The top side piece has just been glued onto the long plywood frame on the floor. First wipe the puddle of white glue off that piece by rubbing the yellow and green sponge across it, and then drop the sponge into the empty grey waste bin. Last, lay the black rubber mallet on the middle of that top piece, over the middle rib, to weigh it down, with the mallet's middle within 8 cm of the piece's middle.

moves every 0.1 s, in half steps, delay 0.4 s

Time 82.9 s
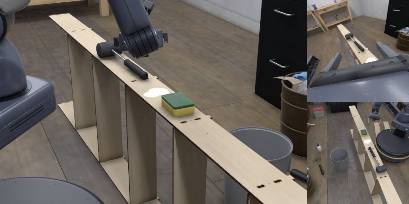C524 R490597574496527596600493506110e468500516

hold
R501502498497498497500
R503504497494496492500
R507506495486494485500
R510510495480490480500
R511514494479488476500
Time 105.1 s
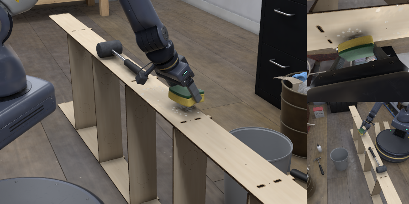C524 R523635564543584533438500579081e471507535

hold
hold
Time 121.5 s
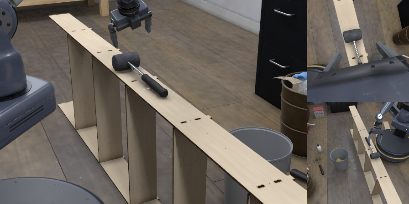C524 R481610626502584555586471541110e444496555

hold
hold
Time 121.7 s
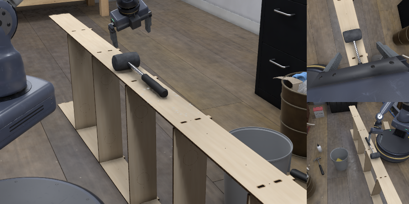C524 R481610626502584555586471541110e444496555

hold
hold
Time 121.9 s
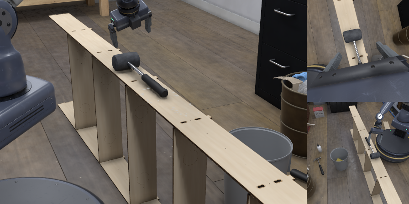C524 R481610626502584555586471541110e444496555

hold
hold
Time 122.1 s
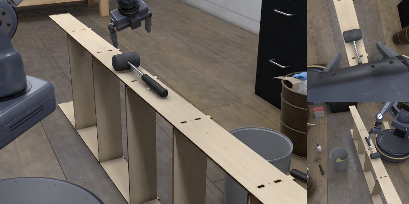C524 R481610626502584555586471541110e444496555

done
